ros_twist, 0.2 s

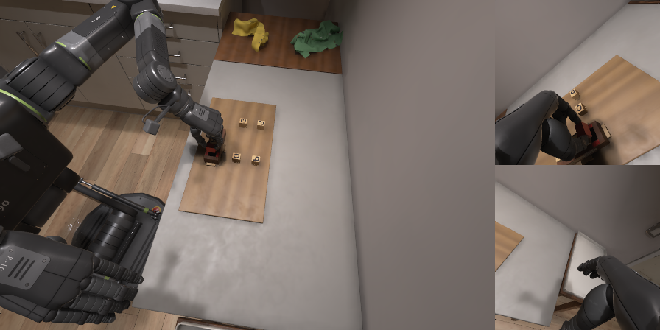R 421 -62 251, 0 0 -100, 100 0 0, 96, tips 15 -12 123, 21 106 124, 4 106 125, -13 107 122, -28 104 102. L 425 300 84, 0 0 -100, -99 -17 0, 9, tips 15 -30 124, 15 -62 125, 6 -45 63, -10 -42 56, -22 -42 51. Camera 636 -21 638, -14 46 -87, 95 32 2

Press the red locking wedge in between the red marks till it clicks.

right_twist: {linear: {x: 0.000, y: 0.000, z: 0.000}, angular: {x: 0.00, y: 0.00, z: 0.00}}
right_gripper: {position: 0.096}
right_thumb: {thumb_x: 0.000, thumb_y: 0.000, thumb_z: 0.000}
right_index: {index_x: 0.000, index_y: 0.000, index_z: 0.000}
right_middle: {middle_x: 0.000, middle_y: 0.000, middle_z: 0.000}
right_ring: {ring_x: 0.000, ring_y: 0.000, ring_z: 0.000}
right_little: {little_x: 0.000, little_y: 0.000, little_z: 0.000}
left_twist: {linear: {x: 0.000, y: 0.004, z: -0.063}, angular: {x: 0.03, y: 0.03, z: -0.04}}
left_gripper: {position: 0.000}
left_thumb: {thumb_x: 0.000, thumb_y: 0.000, thumb_z: 0.000}
left_index: {index_x: 0.000, index_y: 0.000, index_z: 0.000}
left_middle: {middle_x: 0.000, middle_y: 0.000, middle_z: 0.000}
left_ring: {ring_x: 0.000, ring_y: 0.000, ring_z: 0.000}
left_little: {little_x: 0.000, little_y: 0.000, little_z: 0.000}
